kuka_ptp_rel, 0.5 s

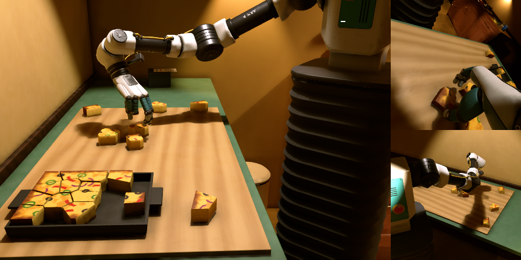R joints 27 52 61 83 -106 -99, 382 -526 71, 0 0 -100, 10 99 0, 62, tips 15 8 125, 24 85 125, 7 85 125, -10 40 66, -22 39 60. Torso joints 423. Base. Camera 1134 242 439, -76 -55 -36, -59 81 1

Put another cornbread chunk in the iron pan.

PTP_REL {A1 0.87, A2 -2.04, A3 -3.78, A4 -2.92, A5 0.99, A6 -3.21}
GRIP(62.4)
